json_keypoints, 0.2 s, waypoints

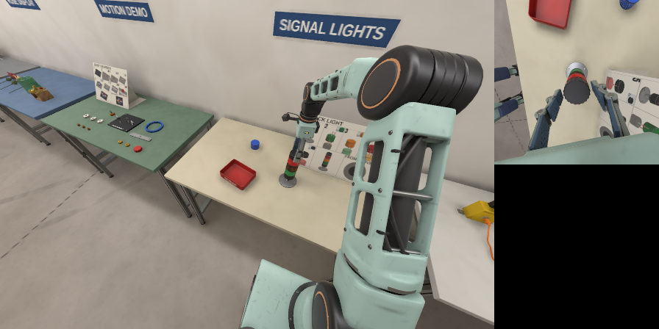R 577 158 223, 0 0 -100, 97 25 0, 69. Base. Camera -8 165 762, 61 25 -76, 38 -93 0
{"arm": {"points": [577.3, 157.6, 342.7, 534.2, 147.2, 222.7, 619.9, 169.0, 222.7]}, "base": [0.0, 0.0, 0.000]}

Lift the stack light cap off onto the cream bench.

{"arm": {"points": [576.9, 158.4, 342.6, 534.1, 168.4, 222.5, 620.0, 147.2, 222.8]}, "base": [0.0, -0.1, 0.000]}
